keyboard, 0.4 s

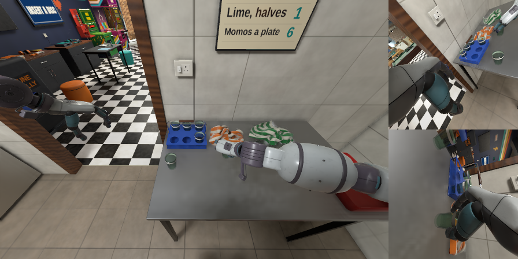R 182 576 450, 32 79 52, -85 0 53, 50, tips 22 22 153, 30 91 154, 5 93 154. L -432 387 413, 0 100 0, -57 0 -82, 80, tips 22 -8 153, 30 -108 155, 5 -108 154. Base. Head 0 43. Camera 1501, 0 68 73, 100 0 0

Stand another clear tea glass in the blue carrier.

R> a21 r26 s12 x15 thumb 0 1 0 index 0 -1 0 middle 0 -2 0 L> x1
